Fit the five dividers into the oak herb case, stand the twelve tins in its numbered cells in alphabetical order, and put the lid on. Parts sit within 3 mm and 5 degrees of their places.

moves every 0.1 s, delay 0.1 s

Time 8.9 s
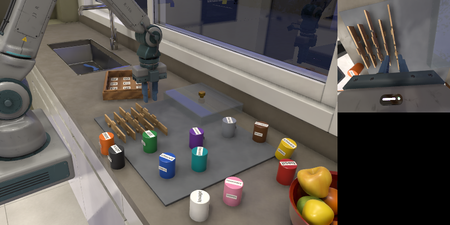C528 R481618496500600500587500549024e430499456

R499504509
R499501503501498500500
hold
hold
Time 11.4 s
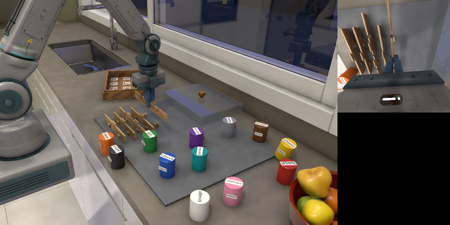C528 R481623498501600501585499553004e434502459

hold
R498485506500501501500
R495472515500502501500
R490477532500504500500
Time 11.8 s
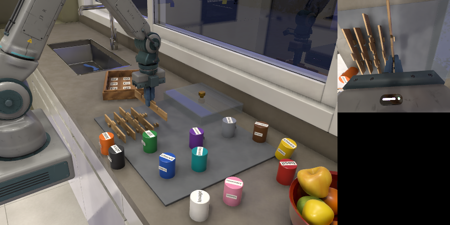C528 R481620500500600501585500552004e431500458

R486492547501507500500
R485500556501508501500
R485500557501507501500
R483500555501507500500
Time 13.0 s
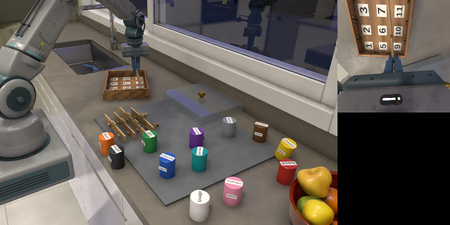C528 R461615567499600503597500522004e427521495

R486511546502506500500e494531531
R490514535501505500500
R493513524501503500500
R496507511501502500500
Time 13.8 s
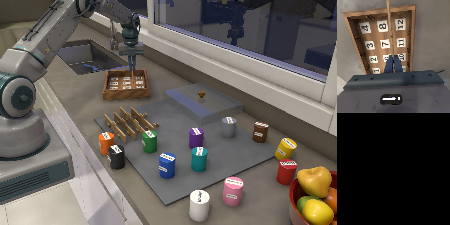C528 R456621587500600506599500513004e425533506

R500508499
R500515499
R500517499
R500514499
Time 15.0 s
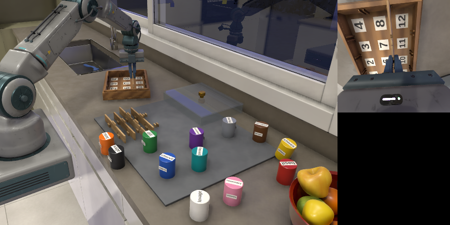C528 R456630586500600502599500513004e426538509

R499511500
R500512500
R500512500
R500511500
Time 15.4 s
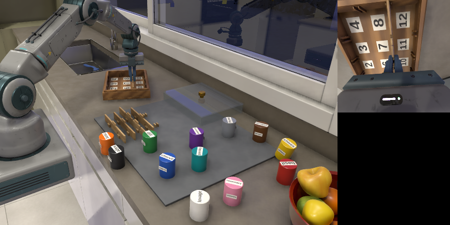C528 R455635586500600500599500513004e426541511

hold
hold
R500503499500500500514
hold
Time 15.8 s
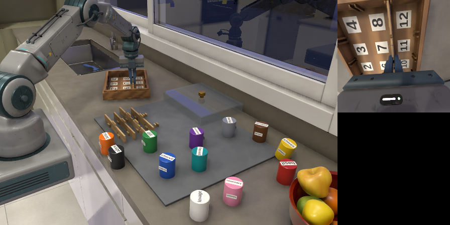C528 R455637586500600500599500513007e426542511

R500501500
hold
R500496500
R500483500
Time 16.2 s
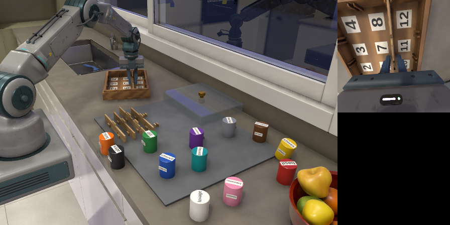C528 R455637586500600500599500513018e426542511

R500467498
R501457490500499500500
R503458478500497501500
R505473464500495501500
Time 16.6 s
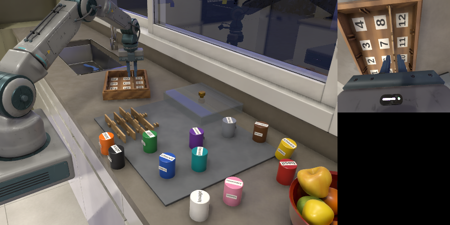C528 R456623583500600501599499514018e425531505

R505489453499494500504
R506498447499494500500
R506499446500493500500
R506499446500493500500
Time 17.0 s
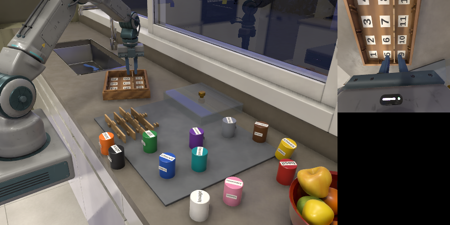C528 R458619563500600500597500523022e426516491

R506499447500493500500
R506499447499493500500
R506499446499494500500
R506500446499494500500
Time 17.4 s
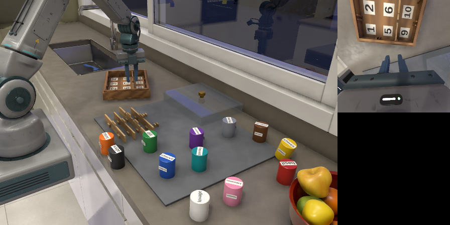C528 R460618541500600500594499533022e425506477

R505500447500493501500
R505500447500493501500
R505501447500493500504
R506503447499494500500
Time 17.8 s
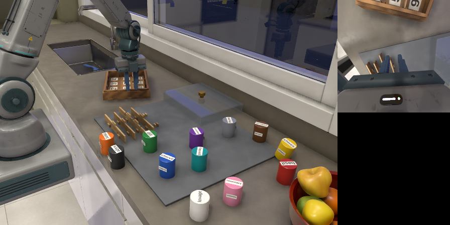C528 R463618518500600501591500542024e424499464

R506505448499494500497
R506511452499494500500
R505517458500495500500
R504518469500496500500
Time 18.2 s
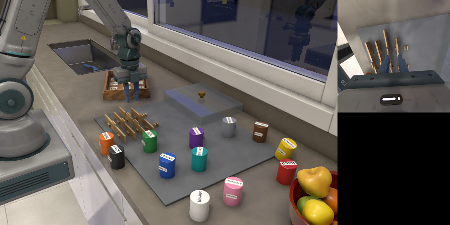C528 R465622496500600500587500550023e425497456

R502515479
R501508489499499500500
hold
R500500500
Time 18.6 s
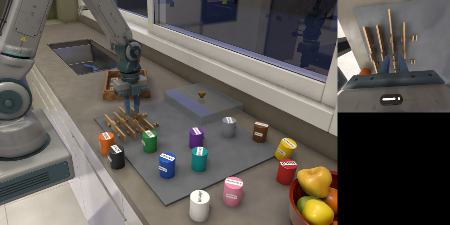C528 R466627489500600500585500553023e427497455

R500500500500500500500
R500500500
R500502500
R499512500
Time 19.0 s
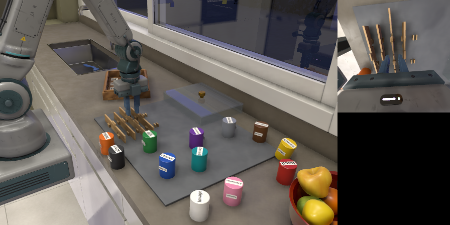C528 R466627489500600500585500553023e427498455

R499523499e513509513
R500525499e514511514
R499520500e512509511
R499511499e507505506
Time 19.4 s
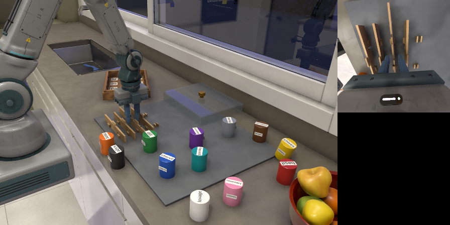C528 R465637489500600500585500553023e432502460

hold
hold
R500499500500500500477
hold
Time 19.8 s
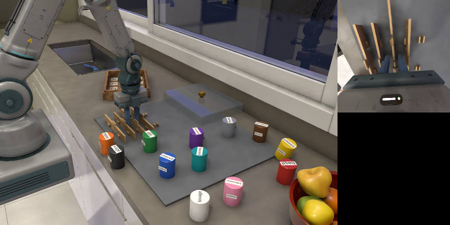C528 R465638488500600500585500553015e433502460

hold
hold
R500498500
R500489500
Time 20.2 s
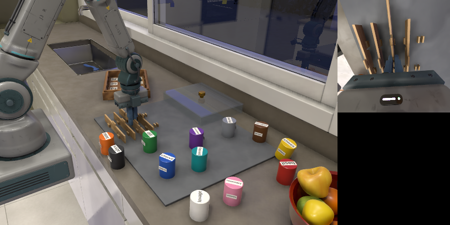C528 R465637488500600500585500553004e433502460

R500477500
R500469500
R500468500
R500479500
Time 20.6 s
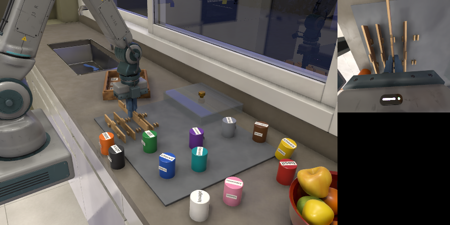C528 R465626488500600500585500553004e425497454

hold
hold
hold
R498485505
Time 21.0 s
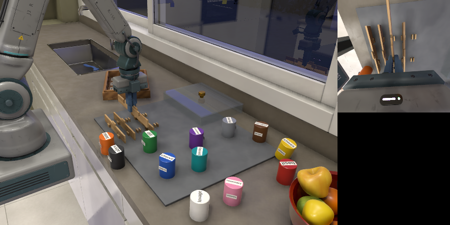C528 R465624489500600500585500553004e424496454

R496472513500501500500
R492476530501504500500
R488490545501506501500
R487499553501507501500
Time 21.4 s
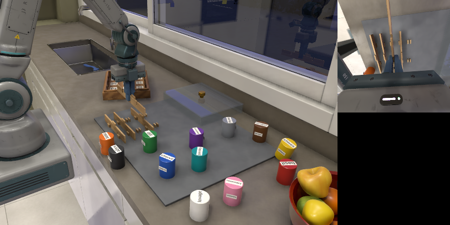C528 R462616500500600501588500548004e420495455

R486500553501507500500
R485500552501507500500
R485500553501507500500
R485501554501507501500
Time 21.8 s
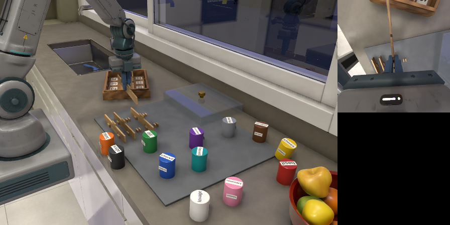C528 R456616523499600502592500539004e421499466

R485501554501506501500
R486501553501506500500
R486501553502507500500
R486501554502507500500
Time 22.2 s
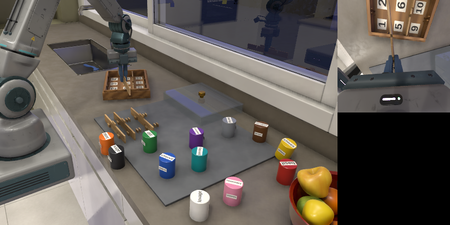C528 R450616546499600503596500530004e422505479

R486501554501507500500
R487502553501507500500
R487504552501507500500
R487509548502506500500
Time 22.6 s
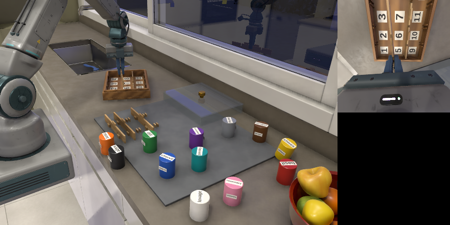C528 R444617569499600504598500519004e421516493

R487515543502505500500
R490517532501504500500
R494514522501503500500
R498508511
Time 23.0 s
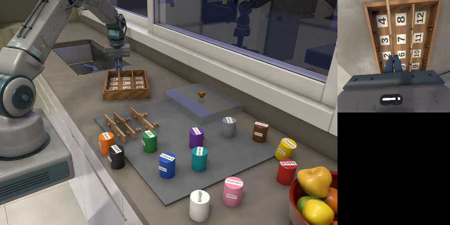C528 R440623583499600505599500513004e419526504

hold
hold
R500499499
hold
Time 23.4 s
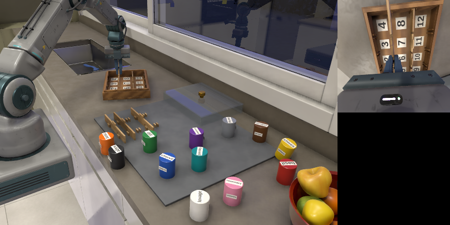C528 R440624584499600506599500513004e419527505

hold
R500503500
R501507500
R501510500
R501510499
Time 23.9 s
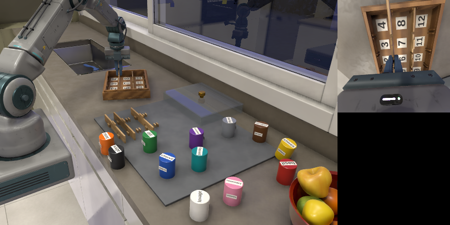C528 R440627584499600506599500513004e420528505

R500507498
R500504497
R501502498499500500500
R501502499498500500500
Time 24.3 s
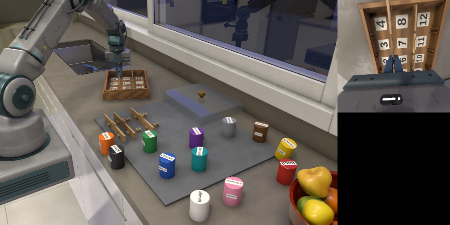C528 R440629584499600505599500513004e420529506

R501503499497500499500
R500504499497500499500
R500506500
R499509500498500500500
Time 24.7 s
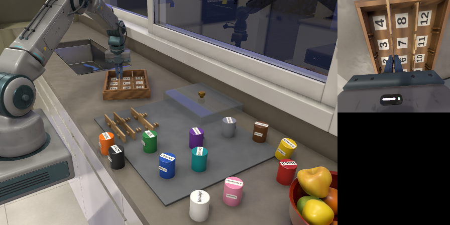C528 R440631584500600502599500513004e419531508

R499511500
R499512500
R500512500
R500511500
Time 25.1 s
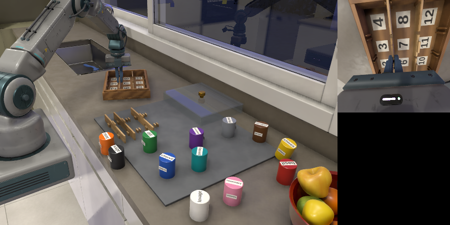C528 R440636584500600500599500513004e420534509

hold
R500502500
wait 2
R500502500500500500515
R500502500500500500514
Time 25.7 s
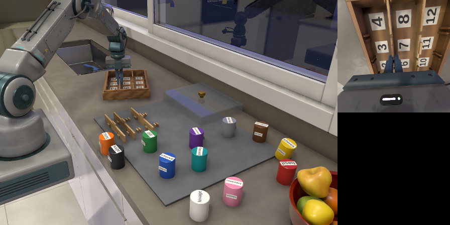C528 R440637584500600500599500513012e420535510

hold
hold
R500489500
R500471501
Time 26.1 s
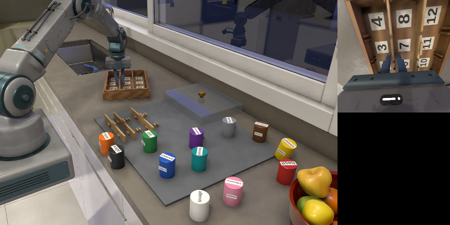C528 R440636584500600500599500513018e420534510

R503458494500499500500e495477486
R507457480500497500500e497469478
R512467465500495500504e502465471
R518483453500494500500e507467467
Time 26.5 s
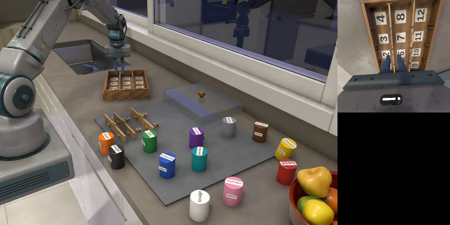C528 R443620576500600501599499517022e419522501

R521496447500493501500e509471467
R521500445499493501500e509475467
R521500444499493500500
R520500444500492500500
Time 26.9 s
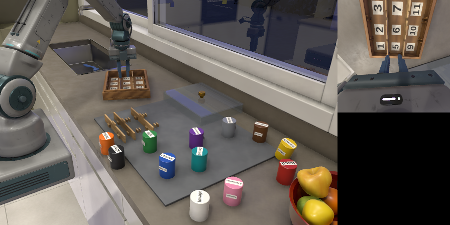C528 R452619553500600500596500527022e422511486

R520500445500492500500
R521500446499493500500
R521500446499493500500
R521500445500493500500
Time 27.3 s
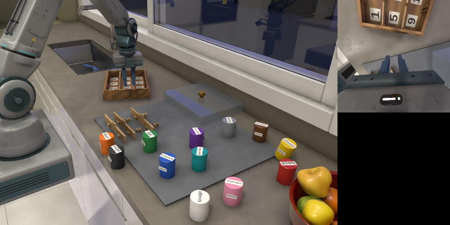C528 R460619530500600500593500538022e425503472

R521500445500493500504
R521502445499493500500
R520507449499493500500
R518514453500493500497
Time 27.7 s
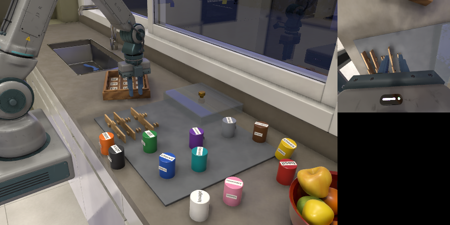C528 R469620507500600500588500547026e427499461

R514518461500495500500
R510518472499496500500
R505513484
R502506494
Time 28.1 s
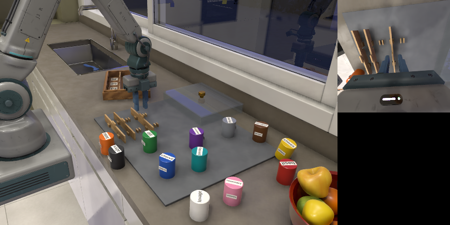C528 R473627494500600500585500553023e432500457

R500502498500500500500
hold
R500500500
R500506500
R500518499
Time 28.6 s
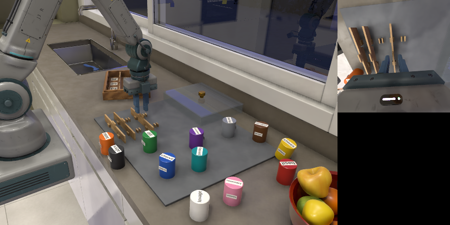C528 R474628494500600500585500553023e432501457

R500526499
R500524499
R500516499
hold
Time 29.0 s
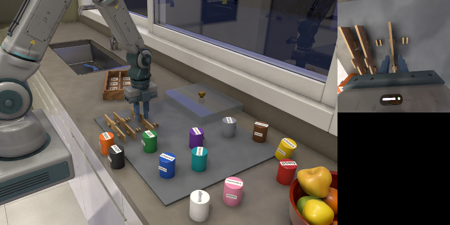C528 R473637493500600500585500553023e438505461

hold
hold
R500500500500500500477
hold
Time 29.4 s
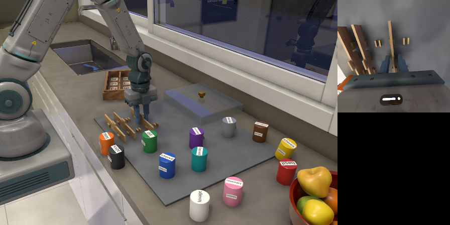C528 R473638493500600500585500553022e438505461

hold
hold
R500493500
R500482500
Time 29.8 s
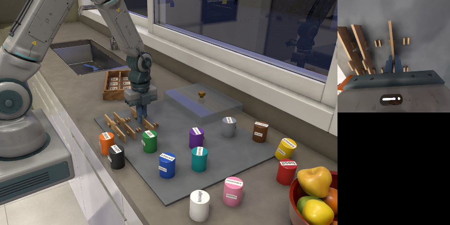C528 R473638493500600500585500553004e438505461

R500472500
R500467500
R500473500
R499487500
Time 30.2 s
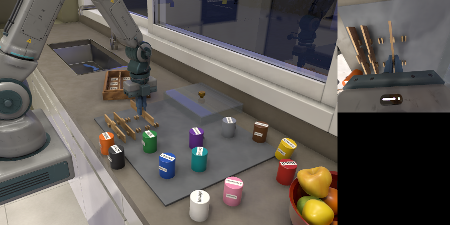C528 R474626493500600500585500553004e431499456

R500497500
hold
R500500500
R499492503
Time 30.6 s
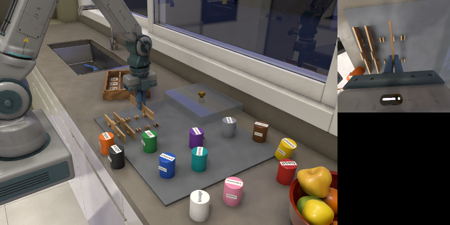C528 R473624493500600500585500553004e430499455

R498478508500498500500
R495475521501493500500
R490485537501488500500
R487497550500485501500
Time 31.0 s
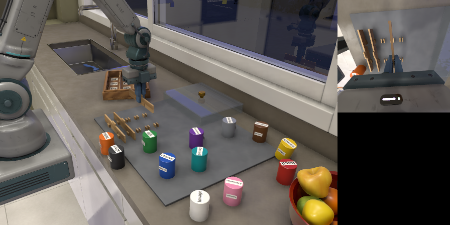C528 R472616500500600501581499558004e427498456

R487501554500484501500e506510526
R486500554501483501500
R485498553502483501500
R486499554501484501500
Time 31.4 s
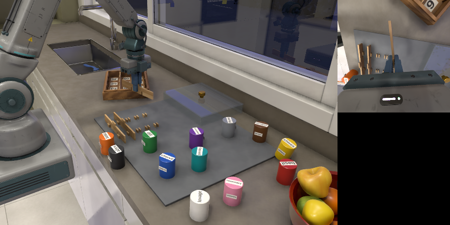C528 R466616522498600501565500576004e430503467

R486500554501484501500
R486500555501483501500
R486500554501483500500
R485500553501484501500
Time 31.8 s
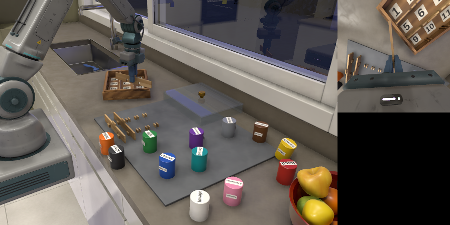C528 R460616546496600501544501590004e433511479

R486501553501484501500
R486501553501484501500
R487501553501484501500
R486501553501484501500
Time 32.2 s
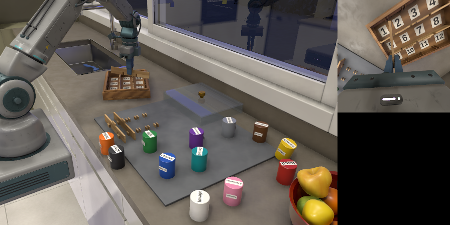C528 R454616568495600501522501598004e435523493

R485503553501484501500
R485507551501484501500
R487513547501485500500
R491516538501488500500
